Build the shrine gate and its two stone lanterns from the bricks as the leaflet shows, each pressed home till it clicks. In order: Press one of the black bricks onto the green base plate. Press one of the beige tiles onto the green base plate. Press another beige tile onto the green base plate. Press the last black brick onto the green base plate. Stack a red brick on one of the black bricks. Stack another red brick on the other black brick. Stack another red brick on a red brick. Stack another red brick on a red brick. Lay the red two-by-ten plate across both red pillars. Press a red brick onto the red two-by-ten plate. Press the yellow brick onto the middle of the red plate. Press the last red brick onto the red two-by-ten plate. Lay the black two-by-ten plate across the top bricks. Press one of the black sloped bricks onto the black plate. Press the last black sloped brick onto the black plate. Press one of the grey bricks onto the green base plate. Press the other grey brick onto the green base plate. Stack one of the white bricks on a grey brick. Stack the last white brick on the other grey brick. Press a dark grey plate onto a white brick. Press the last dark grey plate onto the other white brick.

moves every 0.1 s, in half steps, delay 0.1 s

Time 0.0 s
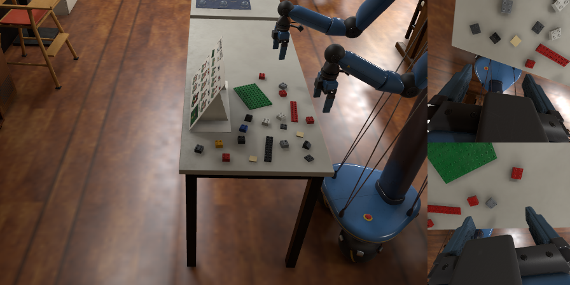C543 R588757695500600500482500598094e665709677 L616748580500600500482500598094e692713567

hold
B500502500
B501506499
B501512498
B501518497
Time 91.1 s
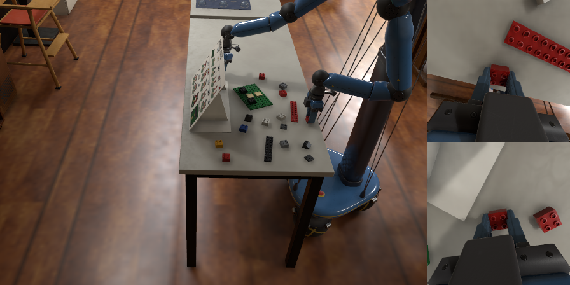C543 R515801713484598485433501574030e598711715 L622800618500600500489500599030e696734589

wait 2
R500482500
R503464500
R507448498500502500500
R514436496500504500500
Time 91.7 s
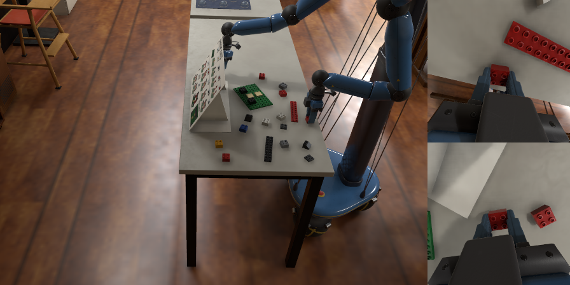C543 R516795713484598485433501574030e601714715 L622800618500600500489500599030e696734589

R536436492500512500500
R559444485500520500500
R570462468500524500500
R572478454498524499500
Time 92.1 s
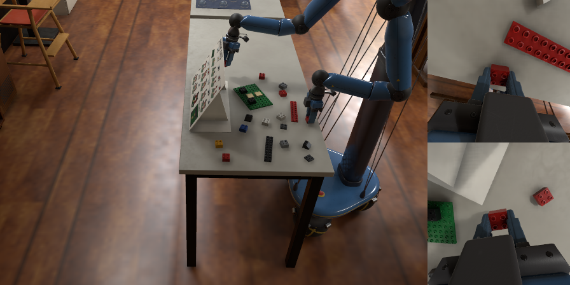C543 R525782710481597487442500582030e614725713 L622800618500600500489500599030e696734589

R567494439500520497500
R556504427500518497500
R544510422500514500500
R535514424500510500500 L500500500
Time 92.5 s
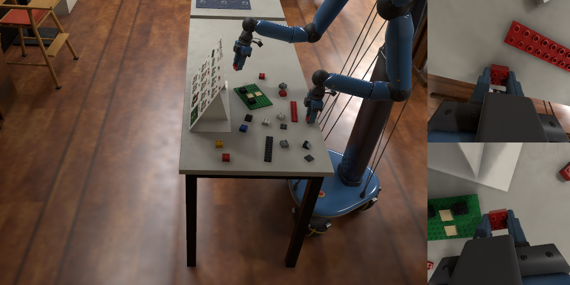C543 R540781693480597490456500590030e631734706 L622800618500600500489500599030e696734589

R527518430500508500500
R517520438498506499500
R512522447498504499500
R507522456
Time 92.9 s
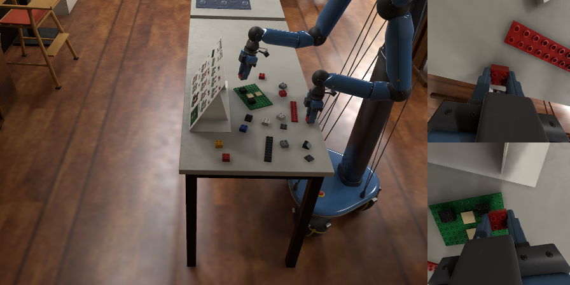C543 R544785681480598491461500592030e634735703 L622800618500600500489500599030e696734589

R505524467
R504522474
R502520483
R501516493
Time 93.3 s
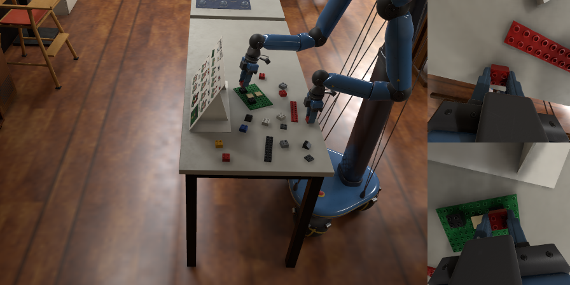C543 R545790673480598491461500592030e634735701 L622800618500600500489500599030e696734589

hold
R501502498
hold
hold
R502500501
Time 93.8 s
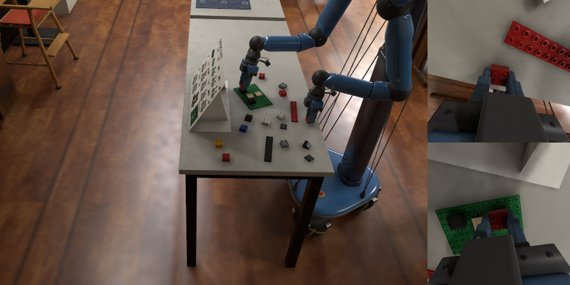C543 R545792673480598491461500592030e634735700 L622800618500600500489500599030e696734589

R503502500500498500500
R503504500
hold
hold
hold
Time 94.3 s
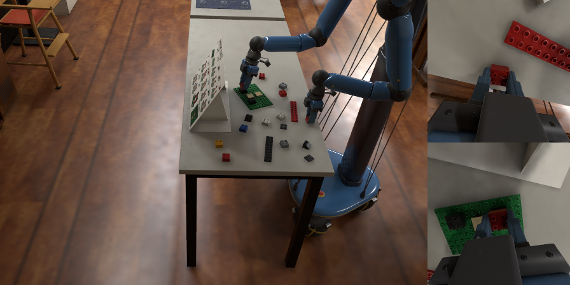C543 R545793673480598491460500592030e634735700 L622800618500600500489500599030e696734589

R500502500
R500504500
R500504500
R498506499
R498510499
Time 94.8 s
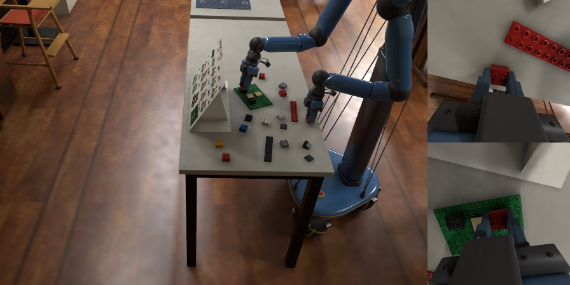C543 R545793673480598491460500592030e634735700 L622800618500600500489500599030e696734589

R500516500
R500522503
R500526503
R500528503
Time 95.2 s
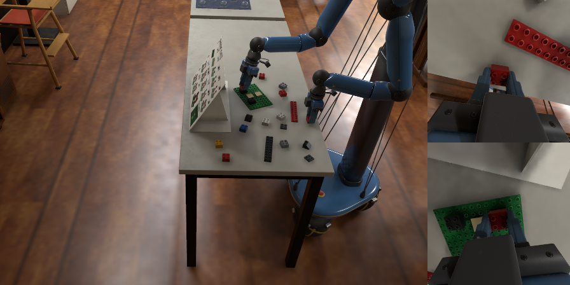C543 R545793673479597490460501592030e634734700 L623800618500600500489500599030e696734589

hold
hold
R499516502
R499506502
R497500500
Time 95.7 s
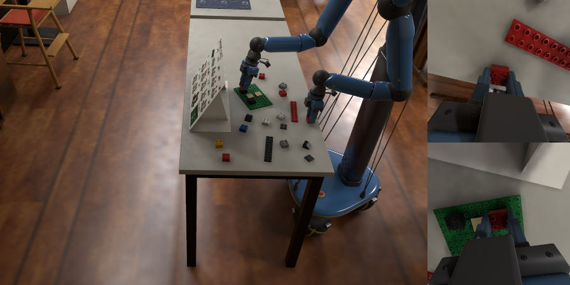C543 R545793673480597491460500592030e634735700 L622800618500600500489500599030e696734589

R496496502
hold
hold
hold
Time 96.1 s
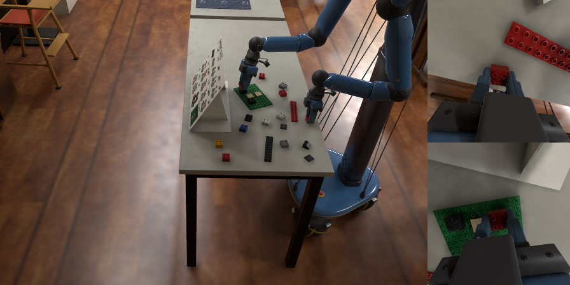C543 R545793673480598491460500592030e633734700 L622800618500600500489500599030e696734589

hold
R501500498
hold
hold
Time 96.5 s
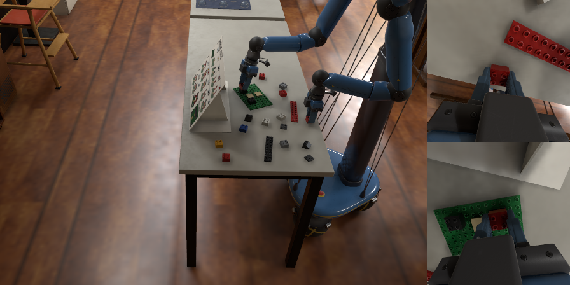C543 R545793673480598491460500592030e634735700 L622800618500600500489500599030e696734589

R503500500
hold
hold
hold
hold
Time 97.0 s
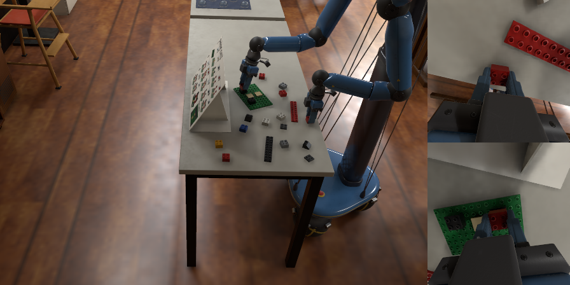C543 R545793673480598491460500592030e634735700 L622800618500600500489500599030e696734589

hold
hold
R500500500
R500502500
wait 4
R498500499
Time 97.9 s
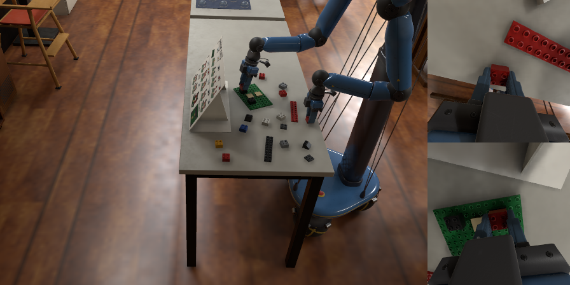C543 R545793673480598491460500592030e634735700 L622800618500600500489500599030e696734589

hold
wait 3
R500502500
R500504500
R502506501
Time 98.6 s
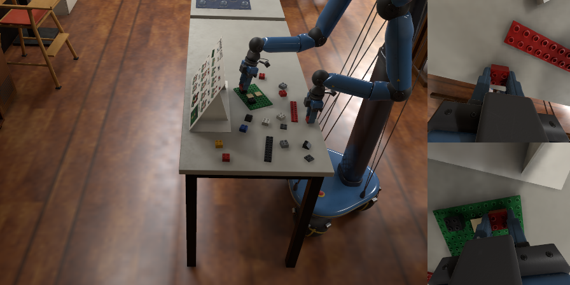C543 R545794673480598491460500592030e633734700 L622800618500600500489500599030e696734589

R502510501
R502516501
R502520501
R502522501
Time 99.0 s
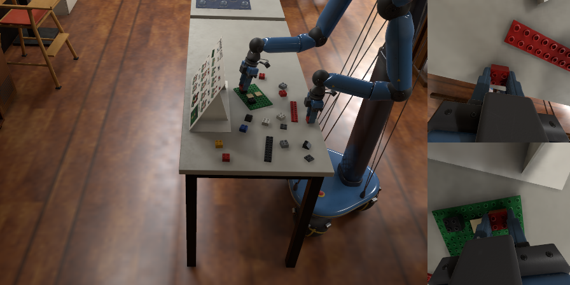C543 R545794673479597491460500592030e634734700 L622800618500600500489500599030e696734589

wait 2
R502522501
hold
R502520501
R502514501
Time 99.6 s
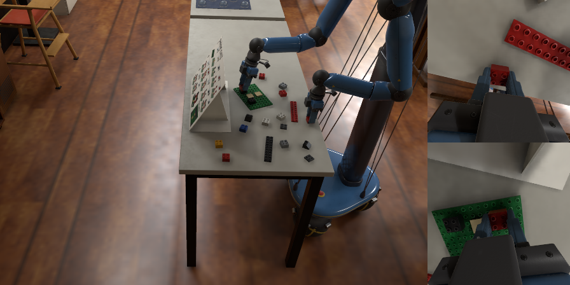C543 R545794673479597491460500592030e633734700 L623800618500600500489500599030e696734589

R500506500
R500502500
R501500498500500500515
hold
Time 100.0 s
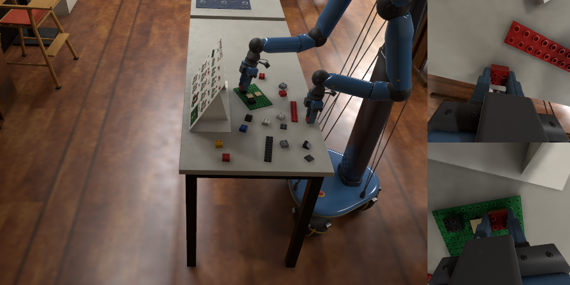C543 R545794673480597491460500592030e634735700 L622800618500600500489500599030e696734589

hold
hold
hold
hold
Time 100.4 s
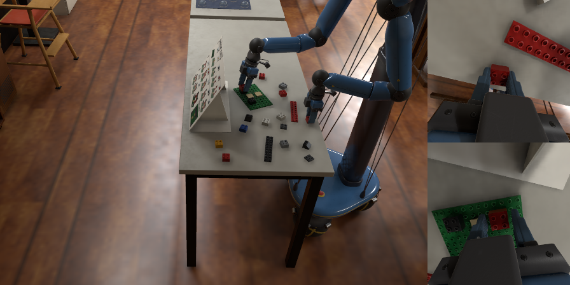C543 R545794672480597491460500592045e634735700 L622800618500600500489500599030e696734589

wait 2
R502482501
R502464504
R501450514501498498500
R501440530501494498506
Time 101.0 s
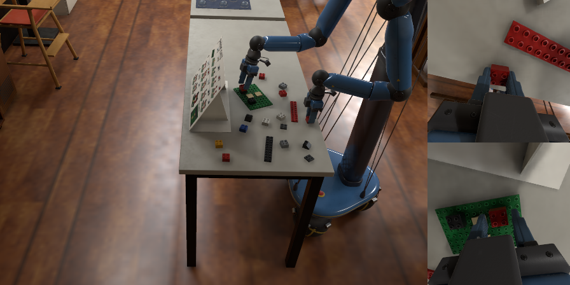C543 R545790673479597491460500592045e634735700 L622800618500600500489500599030e696734589

R502442555501486496500
R507450578504478493500
R503458588504476493500
R499466592504476493500
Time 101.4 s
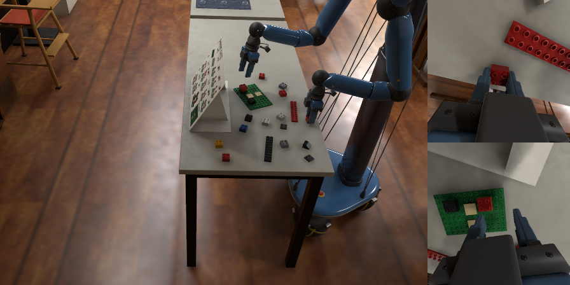C543 R546778684483598490451500587051e633735704 L622800618500600500489500599030e696734589

R495472594507476492500
R489472594507476492500
R486472592507476492500
R480472589505476494500
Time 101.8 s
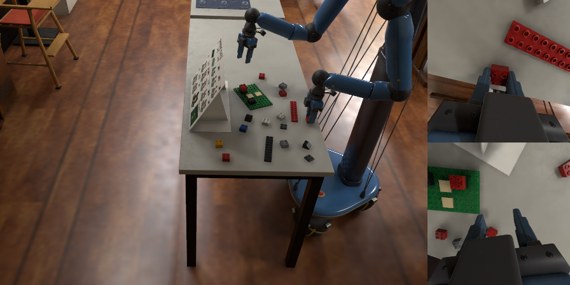C543 R544770708491599492434501575051e626732711 L622800618500600500489500599030e696734589

R473474588507476495500
R465474586507476495500
R450472576508476494500
R436472561507476495500
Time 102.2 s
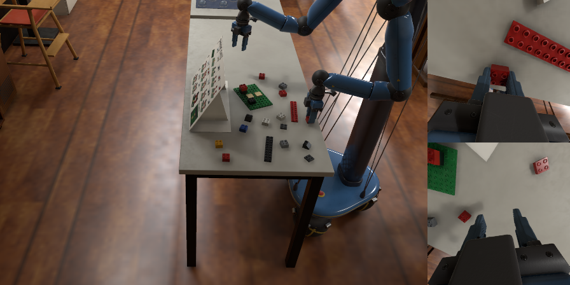C543 R539765725496600494422501563051e617727716 L622800618500600500489500599030e696734589

R422474541507478498500
R415476521507482498500
R418478503504488498500
R425484488503494500500
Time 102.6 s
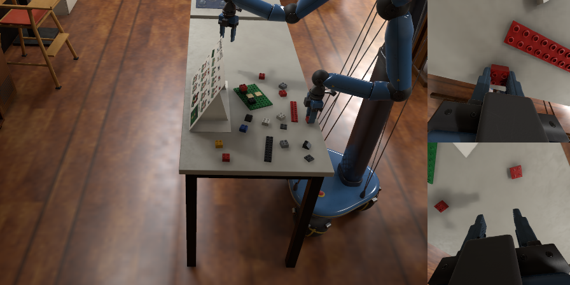C543 R522759735500600498413501548051e600712721 L622800618500600500489500599030e696734589

R436488482
R446492482
R461494484
R475496486
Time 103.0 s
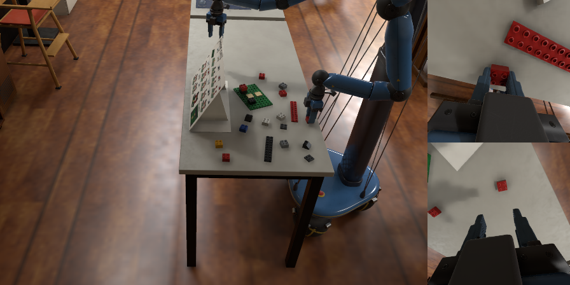C543 R508757732501600500411501546051e586695721 L622800618500600500489500599030e696734589

R487498491
hold
hold
hold
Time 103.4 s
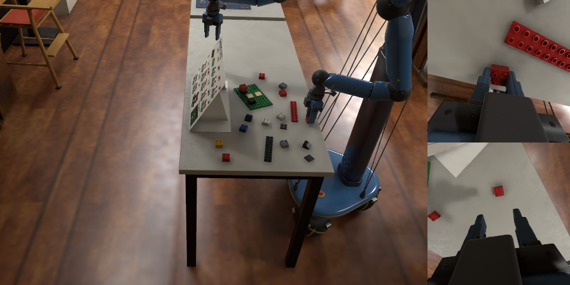C543 R504756730501600500411501546051e583688720 L622800618500600500489500599030e696734589

L499484502
L497466500
L496448502
L489434506500498500500
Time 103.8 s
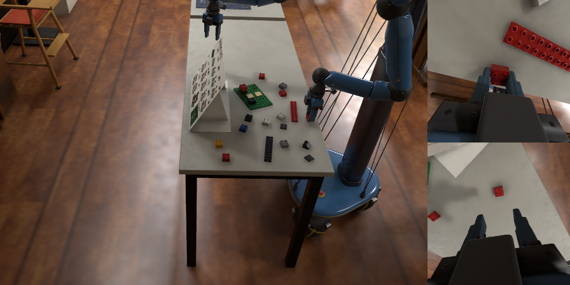C543 R504756730500600500411500546051e583689720 L622796618500600500489500599030e696734589

L470430516500492500500
L448436526498486499500
L431456533498486499500
L422474538500486500500
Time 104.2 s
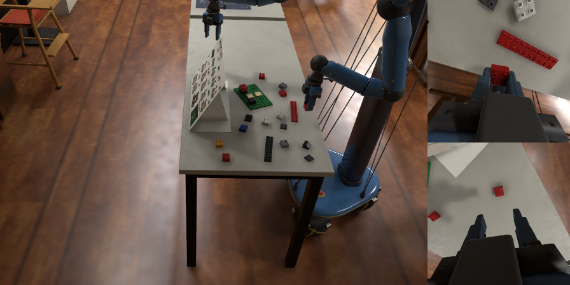C543 R504756730500600500411500546051e583689720 L615782622500600500483500599030e688737592

L416484541500486500500
L412490543500486500500
L412496543500488500500
L415500543502490501500
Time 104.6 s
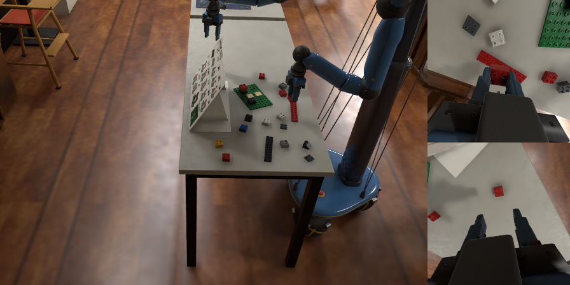C543 R504756730500600500411500546051e583689720 L594777632500600500471501596030e662740603

L416506544502490501500
L418510542502490501500
L423514539502492501500
L429518536502494501500
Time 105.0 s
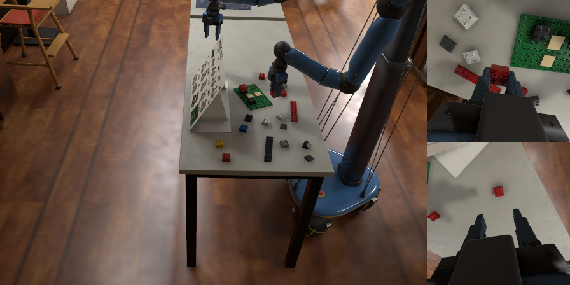C543 R504756730500600500411500546051e583689720 L577779640501600500465500594030e648738609

L435520531499494502500
L442522527
L453524523502498501500
L463524518
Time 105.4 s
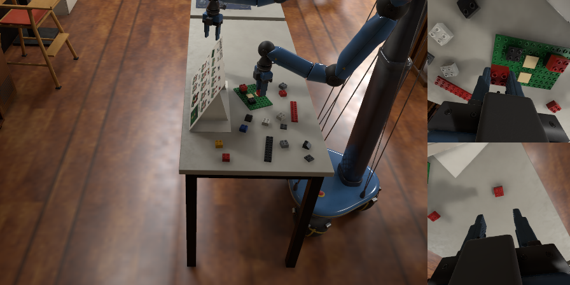C543 R504756730500600500411500546051e583689720 L561784648501600499460501592030e632733616

L473526513
L482526511
L492522506
L496516502
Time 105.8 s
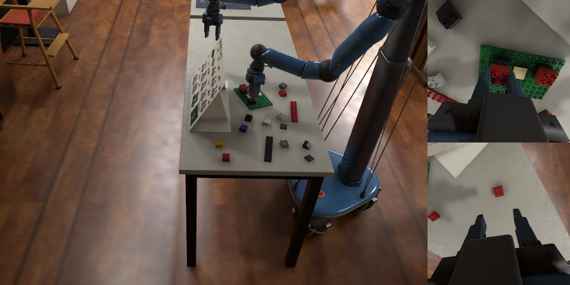C543 R504756730500600500411500546051e583689720 L556789651501600500460500592030e628731618

hold
L500500500
hold
hold
L500500500
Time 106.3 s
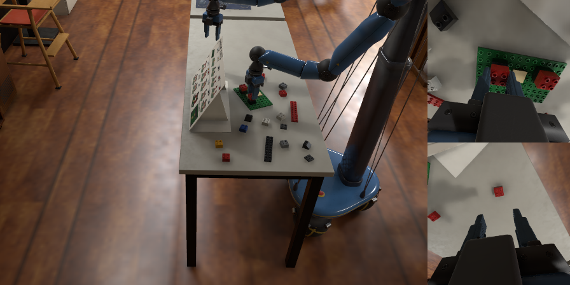C543 R504756730500600500411500546051e583689720 L555792651500600500460500592030e628731618

L500502500
L500502500
L500502500
L502502501
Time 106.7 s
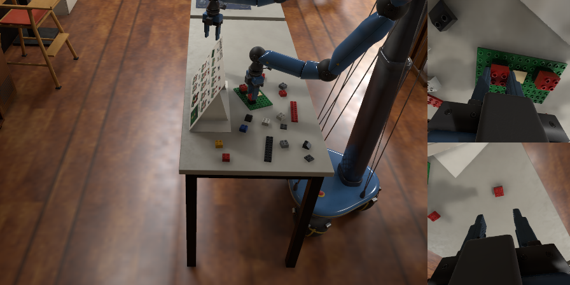C543 R504756730500600500411500546051e583689720 L555792651500600500460500592030e628731618

L502502501
hold
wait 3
L501500498
L500500497
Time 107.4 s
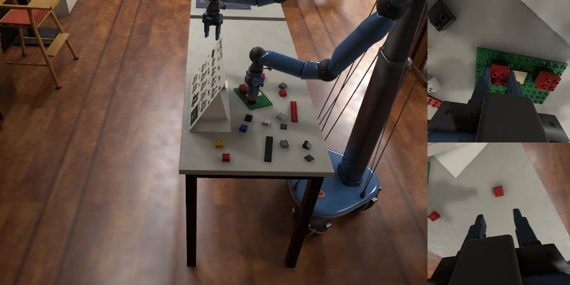C543 R504756730500600500411500546051e583689720 L555793651500600500460500592030e628730618

hold
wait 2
L502500501
L502502501
L500504500
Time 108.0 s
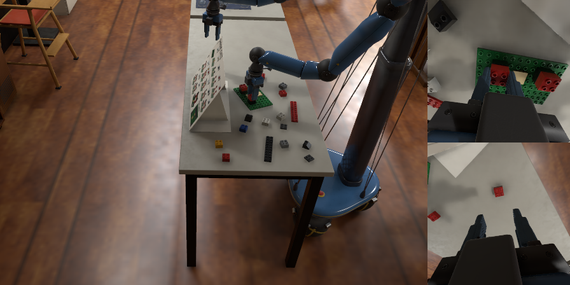C543 R504756730500600500411500546051e583689720 L555793651500600500460500592030e628731618

L500506500
L500510500
L500516500
L500520500
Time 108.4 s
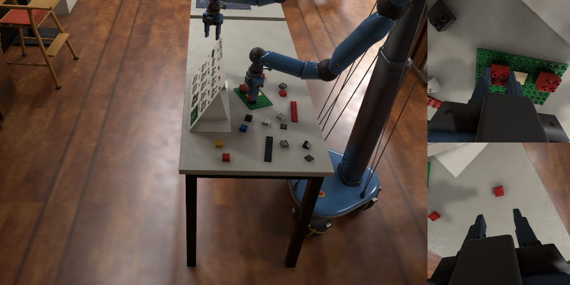C543 R505756730500600500411500546051e583689720 L555793651500600500460500592030e628730618

L500520500
L500522500
hold
hold
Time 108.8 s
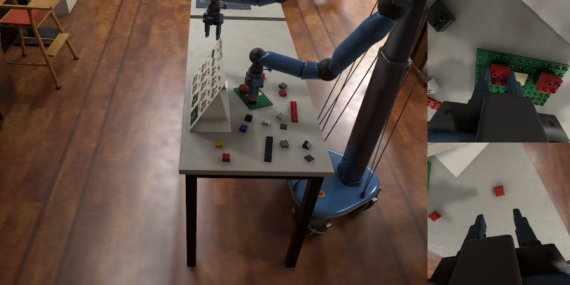C543 R505756730500600500411500546051e583689720 L555794651500600500460500592030e627730618

hold
L500512500
L500504500
L500502500
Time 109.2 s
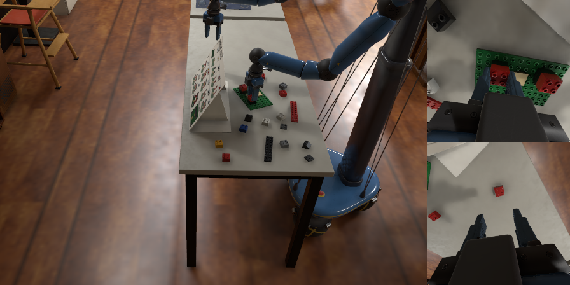C543 R505756730500600500411500546051e583689720 L555794651500600500460500592030e627730618

L500500500500500500516
hold
hold
hold
